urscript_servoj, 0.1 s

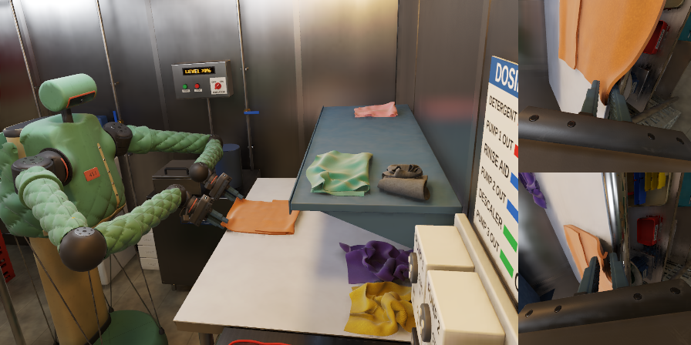R joints 82 38 -98 131 -160 82 1, 695 -21 925, 81 14 -56, -55 -10 -83, 18. L joints 60 58 -75 138 17 -83 -10, 674 208 922, 82 2 -57, -57 -1 -82, 18. Torso joints 625. Base. Camera 1306 -1340 1646, -30 89 -34, 95 30 -8
servoj([1.4266, 0.6685, -1.7133, 2.2821, -2.7974, 1.4242, 0.0182]) # right
rq_move(214) # right
servoj([1.0400, 1.0109, -1.3080, 2.4046, 0.2932, -1.4445, -0.1800]) # left
rq_move(214) # left
set_torso([0.625])
set_base([0.000, 0.000, 0.0000])

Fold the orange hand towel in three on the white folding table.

servoj([1.4181, 0.6701, -1.7190, 2.2875, -2.8152, 1.4279, 0.0240]) # right
rq_move(228) # right
servoj([1.0316, 1.0123, -1.3113, 2.4087, 0.2793, -1.4441, -0.1749]) # left
rq_move(228) # left
